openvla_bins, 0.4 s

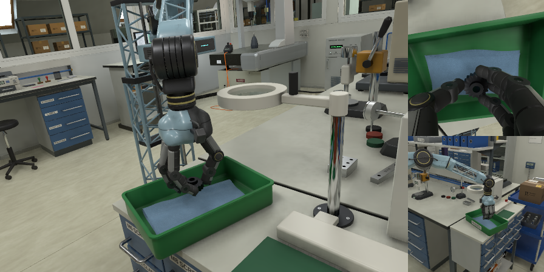R -27 102 672, 11 93 35, -94 21 -28, 43, tips 0 -33 175, 30 7 177, 0 33 178, -30 16 177. Camera 407, -11 -93 -35

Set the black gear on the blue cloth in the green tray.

129 129 128 128 128 128 48 128 128 128 128 128 128 128 128 128 128 128 128
